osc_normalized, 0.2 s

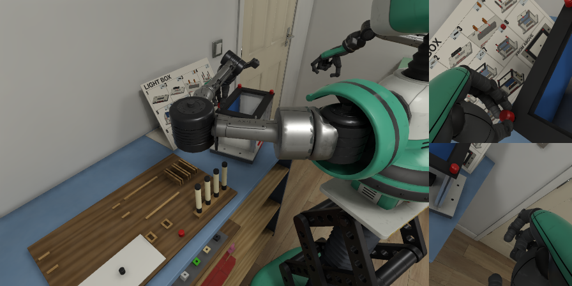R 443 -277 1141, 0 0 -100, 94 35 0, 30, tips 16 16 107, 16 78 108, 7 43 74, -10 40 66, -21 39 60. L 532 187 1096, 2 -1 -100, -100 -1 -2, 9, tips 15 -34 124, 24 -58 125, 5 -56 125, -10 -43 56, -22 -42 51. Base. Camera -204 629 1554, 69 -39 -60, -50 -87 -1

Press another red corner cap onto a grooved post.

[0.000, 0.000, 0.000, 0.000, 0.000, 0.000, 0.37, 0.000, 0.000, 0.000, 0.000, 0.000, 0.000, 0.000, 0.000, 0.000, 0.000, 0.000, 0.000, 0.000, 0.000, 0.000, 0.002, -0.001, -0.006, 0.000, 0.000, 0.000, 1.00, 0.000, 0.000, 0.000, 0.000, 0.000, 0.000, 0.000, 0.000, 0.000, 0.000, 0.000, 0.000, 0.000, 0.000, 0.000, 0.000, 0.000, 0.000]
